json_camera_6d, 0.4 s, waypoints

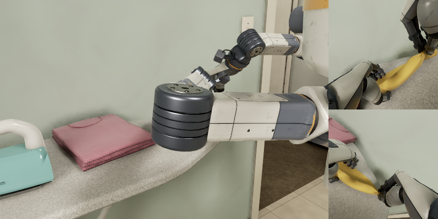R 160 -29 833, 0 92 39, -59 -32 74, 0, tips 14 37 125, 21 52 126, 4 52 127, -13 47 121, -27 49 110. L 42 44 785, 2 82 57, 56 46 -69, 45, tips 15 -18 124, 21 -77 125, 4 -77 125, -13 -78 122, -27 -80 109. Camera 1196, -5 -95 -32
{"right": {"position": [0.160, -0.029, 0.833], "rotation": [-0.805, 0.228, -0.548, -0.593, -0.316, 0.740], "gripper": 0.000, "thumb": [0.014, 0.037, 0.125], "index": [0.021, 0.052, 0.126], "middle": [0.004, 0.052, 0.127], "ring": [-0.013, 0.047, 0.121], "little": [-0.027, 0.049, 0.110]}, "left": {"position": [0.042, 0.044, 0.785], "rotation": [0.828, -0.335, 0.450, 0.561, 0.459, -0.689], "gripper": 0.045, "thumb": [0.015, -0.018, 0.124], "index": [0.021, -0.077, 0.125], "middle": [0.004, -0.077, 0.125], "ring": [-0.013, -0.078, 0.122], "little": [-0.027, -0.080, 0.109]}}

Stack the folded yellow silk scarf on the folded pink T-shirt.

{"right": {"position": [0.160, -0.029, 0.833], "rotation": [-0.805, 0.228, -0.547, -0.593, -0.316, 0.740], "gripper": 0.000, "thumb": [0.017, 0.058, 0.117], "index": [0.020, 0.038, 0.120], "middle": [0.004, 0.045, 0.123], "ring": [-0.013, 0.047, 0.121], "little": [-0.027, 0.049, 0.110]}, "left": {"position": [0.044, 0.043, 0.780], "rotation": [0.842, -0.314, 0.438, 0.533, 0.608, -0.589], "gripper": 0.025, "thumb": [0.016, -0.034, 0.121], "index": [0.021, -0.070, 0.124], "middle": [0.004, -0.073, 0.124], "ring": [-0.013, -0.073, 0.122], "little": [-0.027, -0.074, 0.109]}}
